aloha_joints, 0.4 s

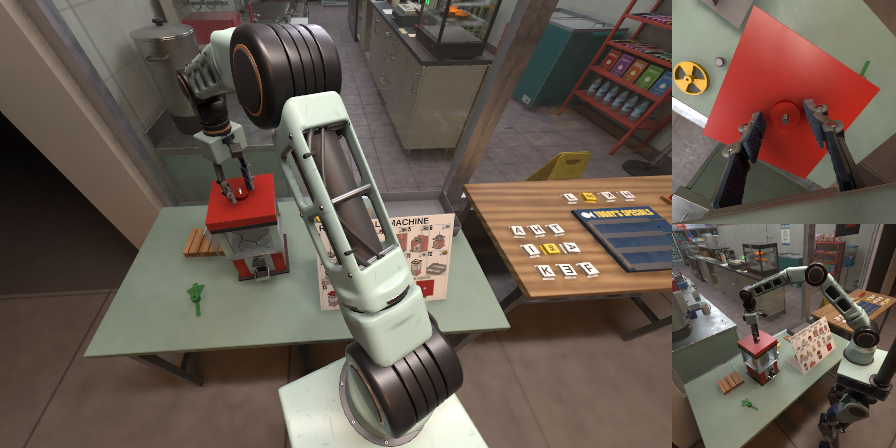R joints -6 40 11 73 -8 68 -15, 605 135 339, 0 0 -100, -55 84 0, 56. Torso joints 429. Base. Camera -8 104 823, 60 -26 -75, -40 -92 0
[-0.113, 0.693, 0.194, 1.276, -0.136, 1.189, -0.263, 0.40, 0.429, 0.000, 0.000, 0.000]

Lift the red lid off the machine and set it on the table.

[-0.113, 0.694, 0.195, 1.273, -0.135, 1.190, -0.264, 0.03, 0.429, 0.000, 0.000, 0.000]
